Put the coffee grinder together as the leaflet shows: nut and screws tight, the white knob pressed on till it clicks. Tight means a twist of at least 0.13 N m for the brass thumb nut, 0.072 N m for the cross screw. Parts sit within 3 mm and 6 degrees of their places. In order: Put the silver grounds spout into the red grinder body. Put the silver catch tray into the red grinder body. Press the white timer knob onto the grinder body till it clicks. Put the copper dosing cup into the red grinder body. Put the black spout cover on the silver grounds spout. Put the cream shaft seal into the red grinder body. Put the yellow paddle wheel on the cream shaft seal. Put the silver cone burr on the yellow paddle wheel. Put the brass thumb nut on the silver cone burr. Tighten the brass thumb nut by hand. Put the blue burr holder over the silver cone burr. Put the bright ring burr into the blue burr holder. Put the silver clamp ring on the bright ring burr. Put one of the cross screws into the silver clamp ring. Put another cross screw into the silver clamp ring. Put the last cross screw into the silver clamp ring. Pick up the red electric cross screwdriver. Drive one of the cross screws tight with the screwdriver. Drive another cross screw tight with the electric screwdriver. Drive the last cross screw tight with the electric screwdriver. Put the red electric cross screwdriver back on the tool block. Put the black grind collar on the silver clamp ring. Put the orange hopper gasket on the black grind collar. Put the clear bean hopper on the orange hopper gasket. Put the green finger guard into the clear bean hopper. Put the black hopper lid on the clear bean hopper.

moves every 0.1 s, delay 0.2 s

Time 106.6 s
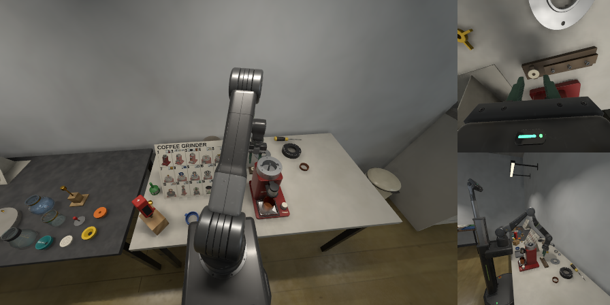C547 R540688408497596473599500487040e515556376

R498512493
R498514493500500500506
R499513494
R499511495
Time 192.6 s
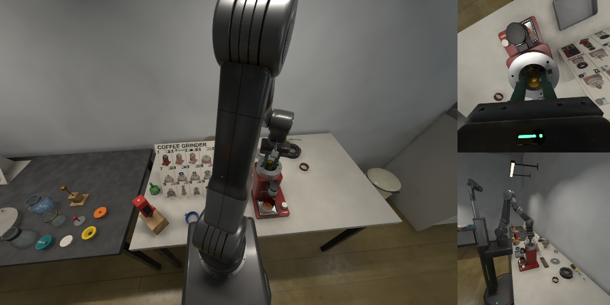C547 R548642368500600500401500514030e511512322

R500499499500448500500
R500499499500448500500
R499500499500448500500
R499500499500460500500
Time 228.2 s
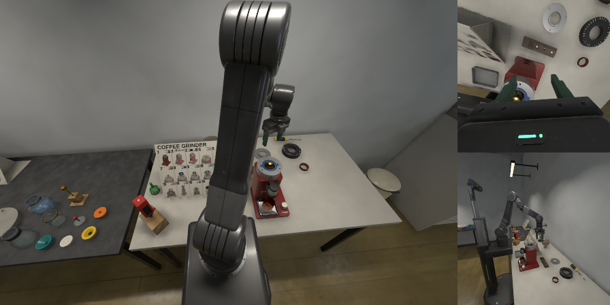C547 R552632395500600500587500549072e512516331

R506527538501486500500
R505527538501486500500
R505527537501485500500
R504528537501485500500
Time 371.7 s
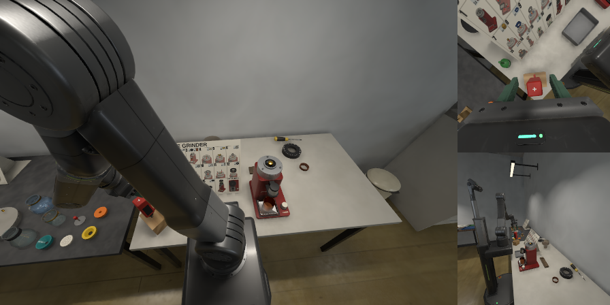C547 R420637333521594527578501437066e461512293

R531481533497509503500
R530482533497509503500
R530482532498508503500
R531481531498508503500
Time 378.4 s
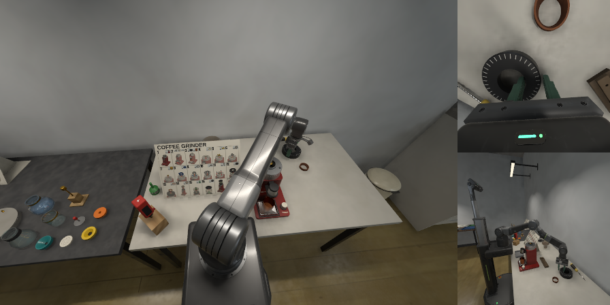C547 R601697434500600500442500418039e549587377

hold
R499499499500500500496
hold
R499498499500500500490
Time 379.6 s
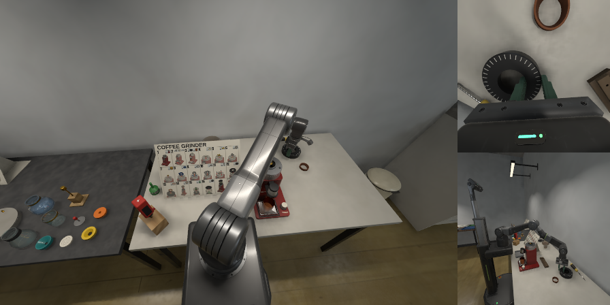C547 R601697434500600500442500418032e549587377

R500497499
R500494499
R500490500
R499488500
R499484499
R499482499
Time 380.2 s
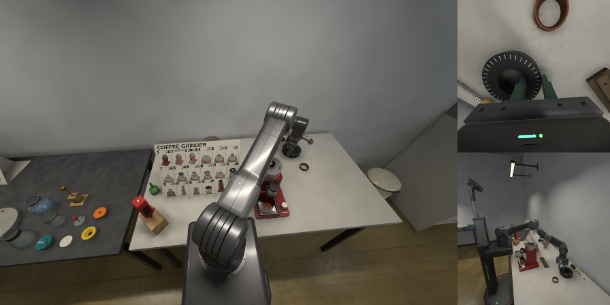C547 R601694434500600500442500418032e548585377

R499484499
R499490499
R499494499
hold
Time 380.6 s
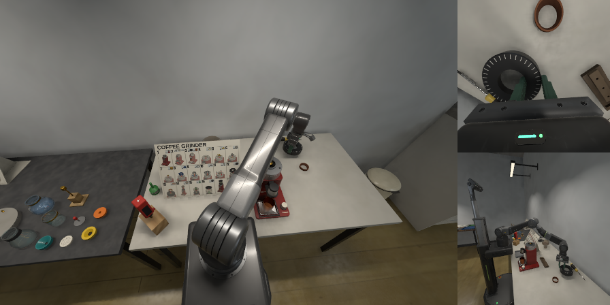C547 R601688434500600500442500418032e548581376

hold
hold
R497487495
R494475491
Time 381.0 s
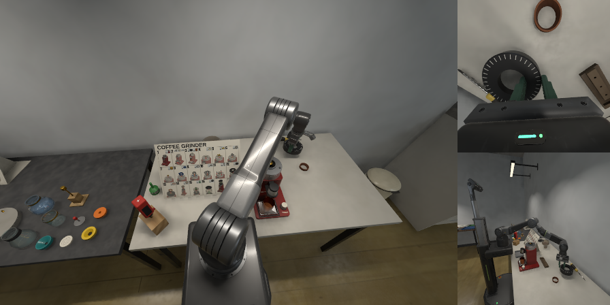C547 R601687434500600500442500418032e548581375

R490463488
R488457486
R487454486
R487455486
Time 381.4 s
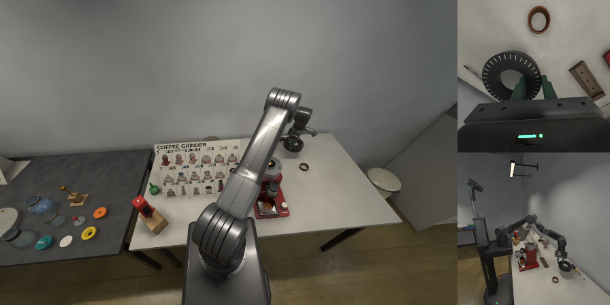C547 R597673430500600500442500418032e544566371

R487456486
R486456484
R483460478
R480465473
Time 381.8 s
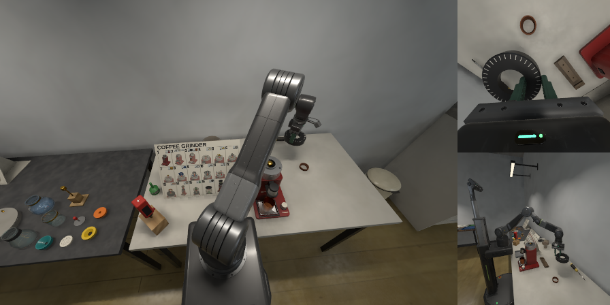C547 R592654424500600500442500418032e539550363

R478469470
R477471469
R477471469
R477470470
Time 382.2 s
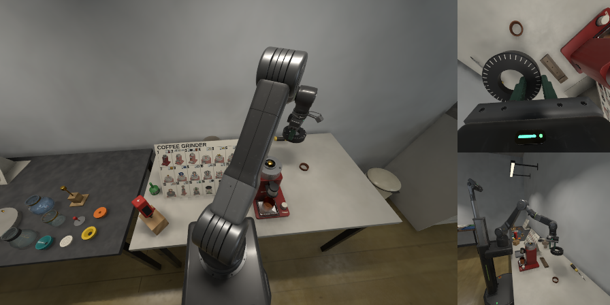C547 R584642413500600500442500418032e533537354

R476471470
R476474470
R474480468
R473487465
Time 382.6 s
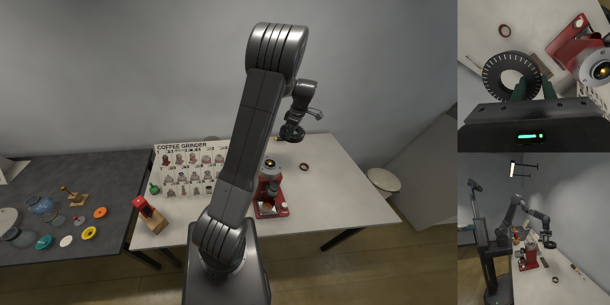C547 R573628399500600500442500418032e522521337

R472493463
R471498462
R470500462
R471499462
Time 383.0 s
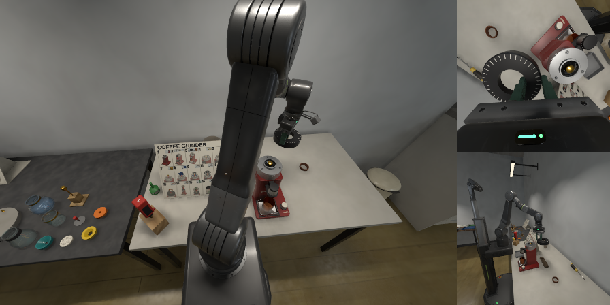C547 R561625383500600500442500418032e513513323

R471498462
R471500463
R474507467
R480514474
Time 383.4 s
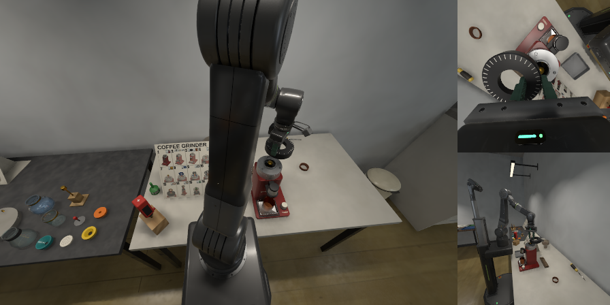C547 R548625367500600500442500418032e505508309

R486518483
R492519491
R496516496
R498512499
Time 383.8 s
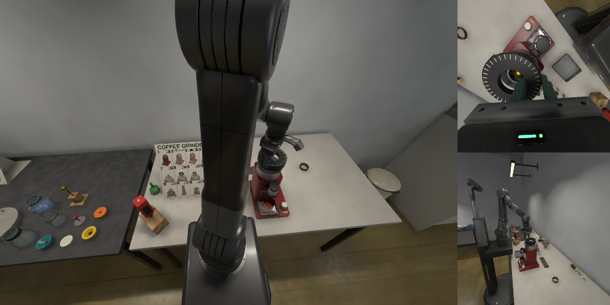C547 R541632359500600500442500418032e504507307

R499506499
hold
hold
hold
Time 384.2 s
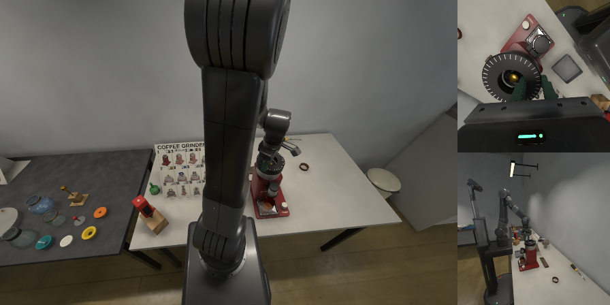C547 R541636358500600500442500418032e504508309

hold
hold
hold
R500500501
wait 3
R499500499
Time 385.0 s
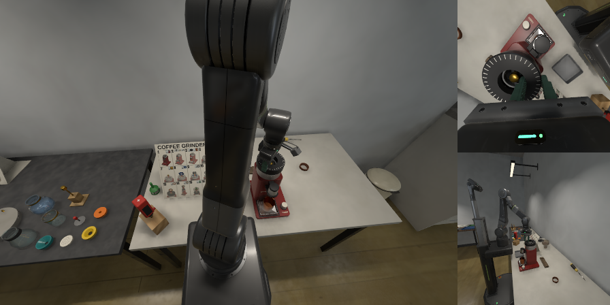C547 R541636359500600500442500418032e505508309

R500501499
R500501500
R500501500
R500501500
R500502500
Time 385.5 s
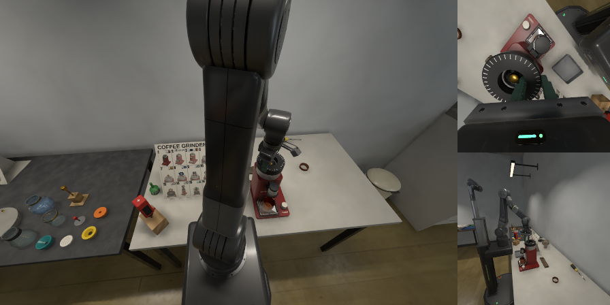C547 R541637359500600500442500418032e505508310

R499502500
R499502500
hold
R499501500
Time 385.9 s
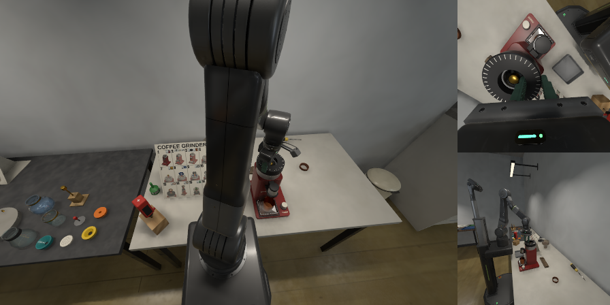C547 R541638359500600500442500418032e505508311

R499501500
hold
hold
R500500500
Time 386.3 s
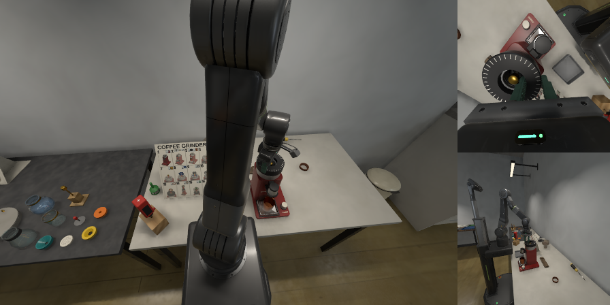C547 R541638359500600500442500418032e505509312

R500501499
R500501499
R500501499
R499502499
R499502499
hold
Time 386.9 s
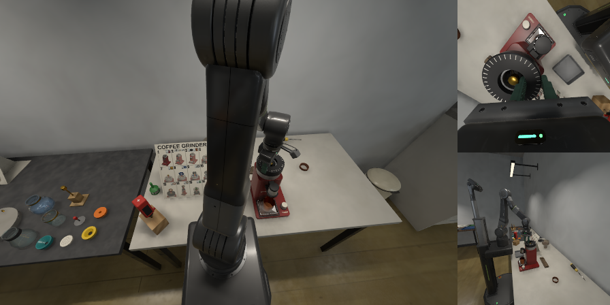C547 R541639359500600500442500418032e506509312

R500501500
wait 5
R500502500
R500503500500500500514
R500503500500500500506
hold
hold
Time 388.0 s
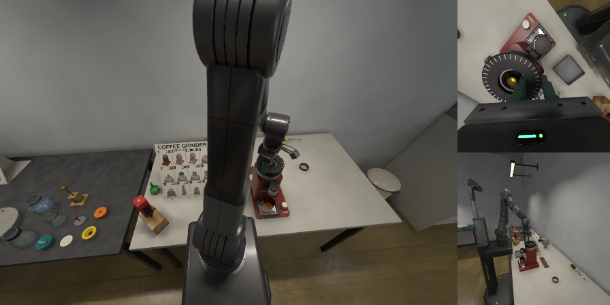C547 R541640359500600500442500418032e506509313

hold
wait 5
R500500500
R500496500
R499490500
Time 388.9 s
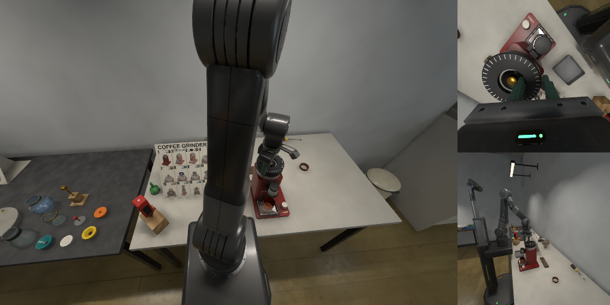C547 R541640359500600500442500418037e506509313

R499484500
R497479501
R494475505500500500534
R483474517500497500500
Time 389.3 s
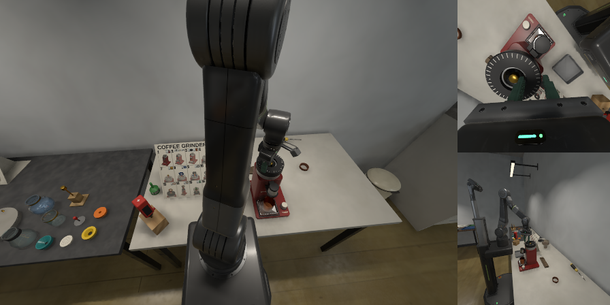C547 R541636359500600500442500418038e504508309

R472475528500493500500
R467480533500492500500
R467485533500493500500
R466490533500492500500
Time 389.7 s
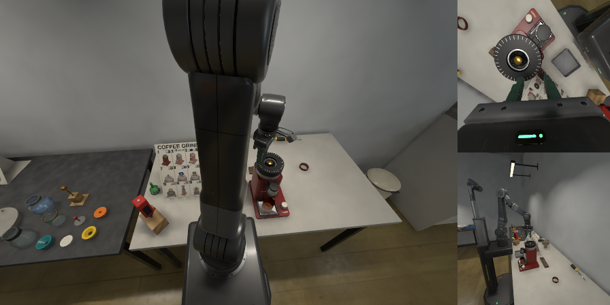C547 R534624366500600500447501415053e500507303

R464493532500492500500
R461496531500492501500
R460498531500491501500
R461500532500491501500
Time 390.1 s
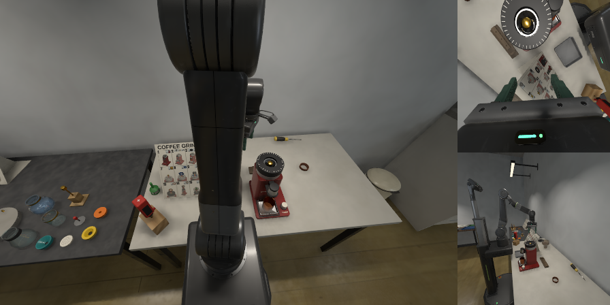C547 R517619382501600500458500409072e497508310

R462500533501491501500
R462499533501491500500
R461499533500491500500
R462500532500491501500
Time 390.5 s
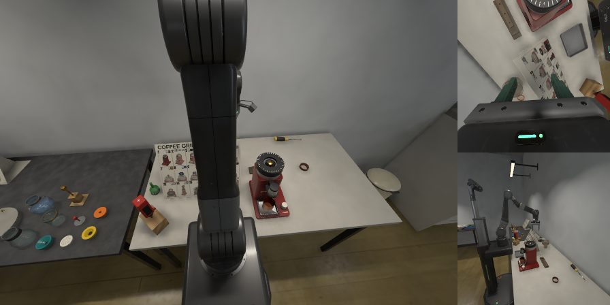C547 R502619395501600500470500405072e493510318

R463501531500492501500
R463503531501492500500
R462506531501491500500
R463513529500493501500
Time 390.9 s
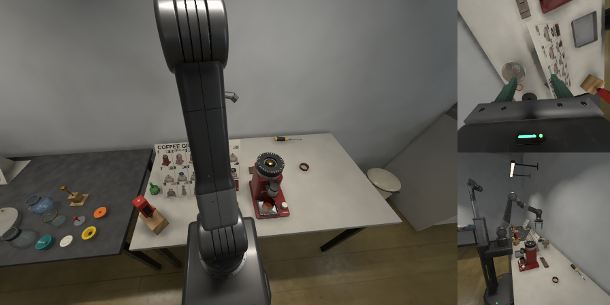C547 R485619410501600500483500402072e487514329

R466521528500495501500
R468526526501495501500
R469529525501496500500
R469529524501496500500
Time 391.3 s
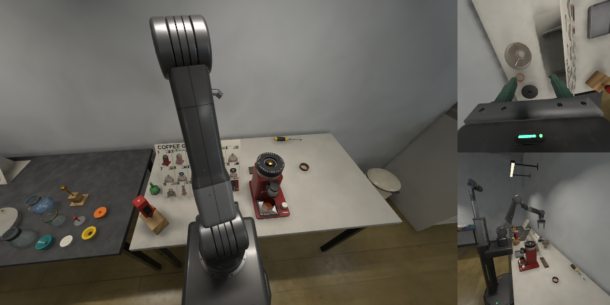C547 R467626425501600500494500400072e476525345

R470529525501496501500
R471529525500496501500
R472530525500496500500
R472531525501495500500
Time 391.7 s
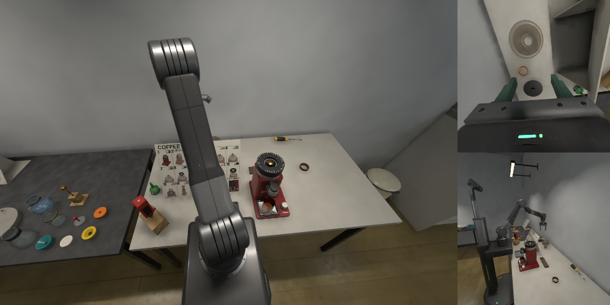C547 R454639436500600500501500400072e467538358

R473532523501496501500
R479537518501497501500
R485543512
R492546506
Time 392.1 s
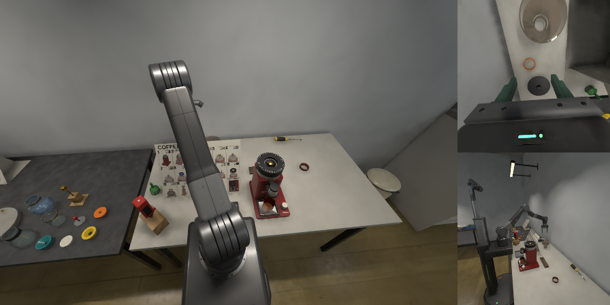C547 R441654447500600500507500400072e459554368

R498547502
R501543501
R501538501
R501532501
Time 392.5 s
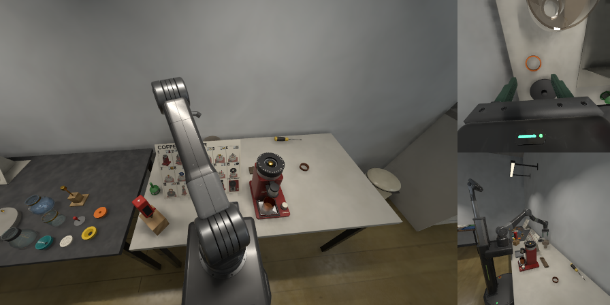C547 R438675450500600500508500400072e455567375

R501527500
R501519500
R501512500
R501506500
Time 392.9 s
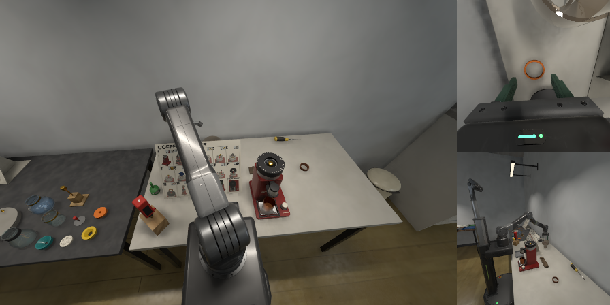C547 R438689450500600500508500400072e454575378

R501501499
hold
hold
hold
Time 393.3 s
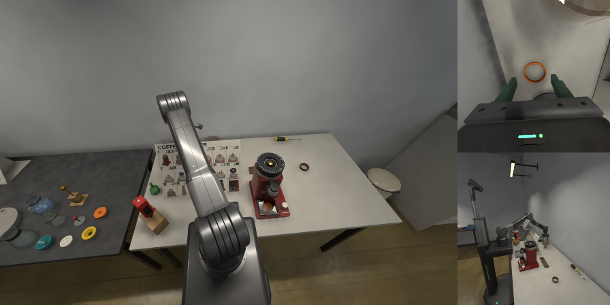C547 R438691450500600501508501400072e454576378

hold
hold
R502498499
hold
R501499499
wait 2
R500506499500500500494
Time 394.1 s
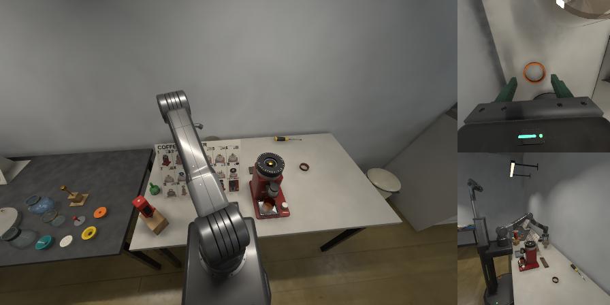C547 R438691450500600501508501400072e454576378

R499513498
R499515498
R500514498500500500504
R501512498500500500514
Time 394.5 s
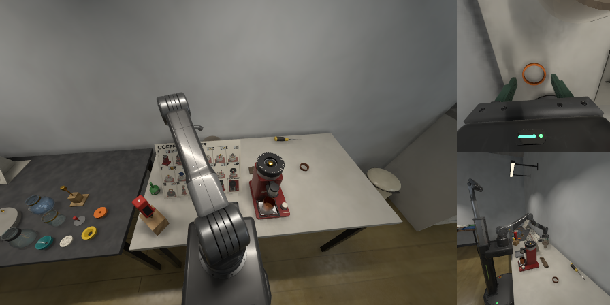C547 R438696450500600500508500400066e453579379

R501510498
R501506499500500500486
R501503499
hold
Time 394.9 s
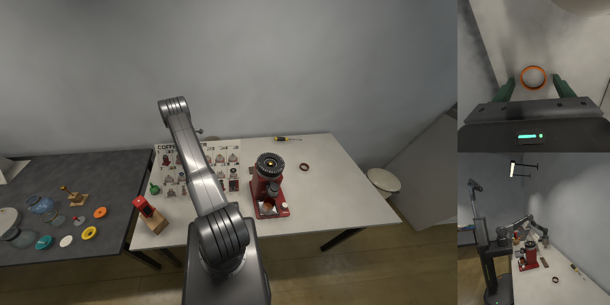C547 R438701450501600500508500400080e452582380

hold
hold
R501499499
hold
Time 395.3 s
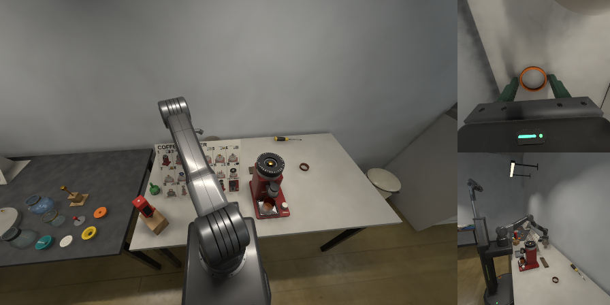C547 R438701450501600500508500400066e452582380

hold
R501499499500500500494
hold
hold
R501499499500500500504
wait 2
R500499499501500501495
hold
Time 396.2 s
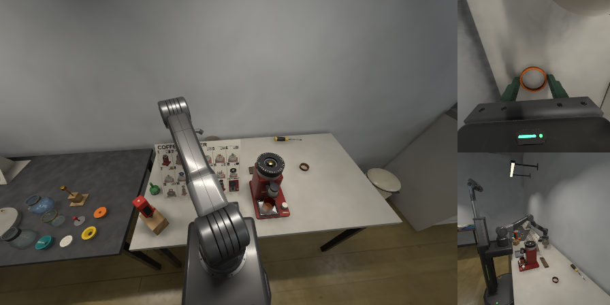C547 R438701450501600500508500400060e452582380

R501499500500500500500
hold
R501499499500500500496
hold
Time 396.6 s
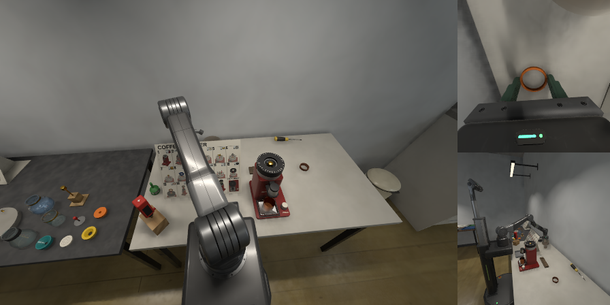C547 R438701450500600500508500400057e452582380

hold
hold
R501495500
R501490500
R501485500
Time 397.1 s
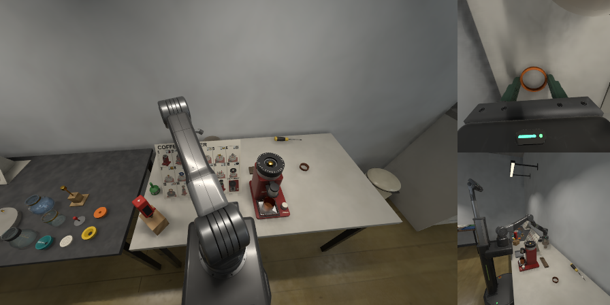C547 R438701449500600500508500400057e453582380

R501480500
R501467499
R500455499
R500450499
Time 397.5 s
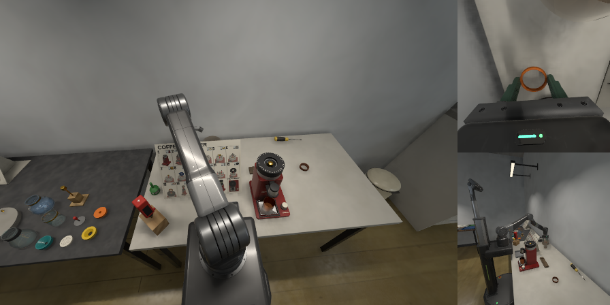C547 R438694450500600500508500400057e454575378

R500451500
R501451500
R503451498
R506452496
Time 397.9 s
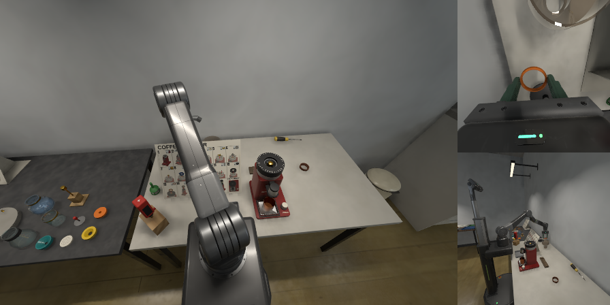C547 R438672450500600501508501400057e456562373

R509453493
R516457487
R523461481
R527465478
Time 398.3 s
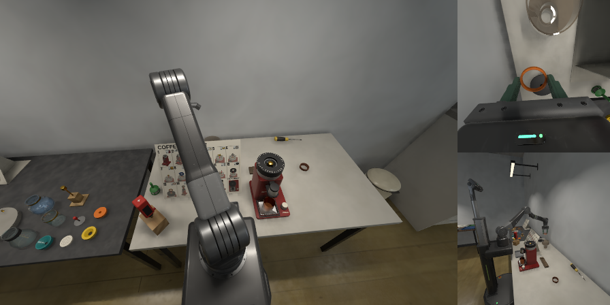C547 R441651448500600501508501400057e461549366

R529469475
R530472473
R530473473
R530472475
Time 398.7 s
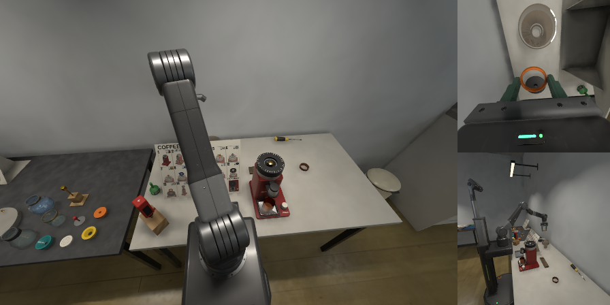C547 R452637438500600501508501400057e469534355

R530471476
R531473474
R533478473
R536485473
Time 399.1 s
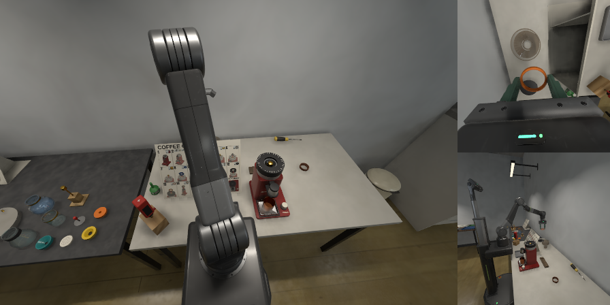C547 R465625427500600501508501400057e478523343

R539491472
R540496472
R540498473
R540500473
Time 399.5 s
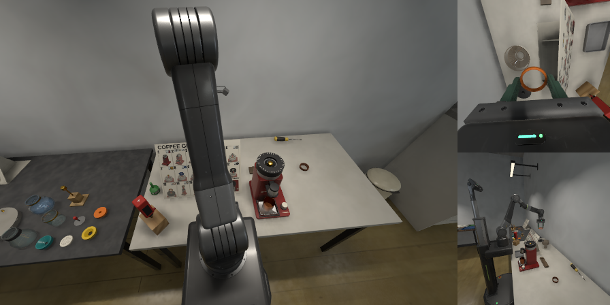C547 R481619415500600501508501400057e486516332

R539500472
R538500472
R538500471
R539500472
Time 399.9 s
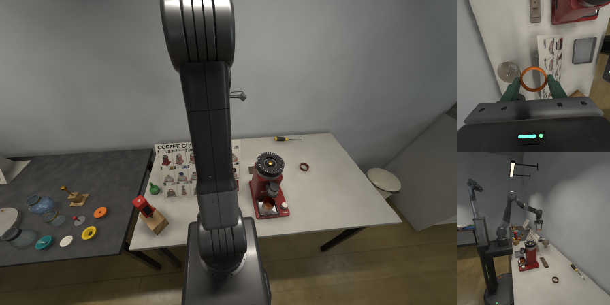C547 R499619403500600501508501400057e493512323

R540498472
R540498473
R540499474
R539501474
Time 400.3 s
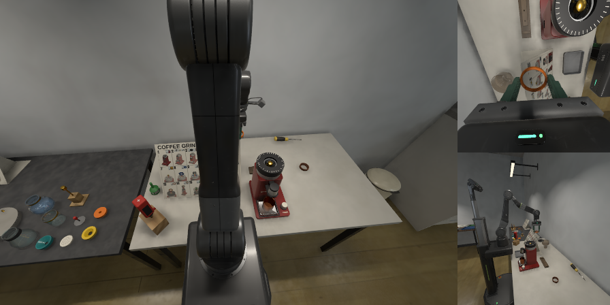C547 R516619391500600501508501400057e498509315

R538503473
R537507472
R535511472
R530515475
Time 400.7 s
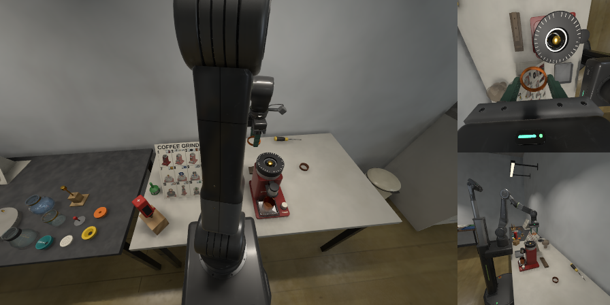C547 R533620379500600501508501400057e502508310

R524518479
R516519486
R511518491
R506516495
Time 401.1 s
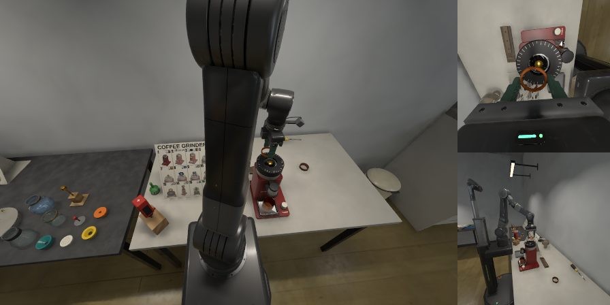C547 R546627369500600501508501400057e506509312

R502512498
R500506499
hold
hold
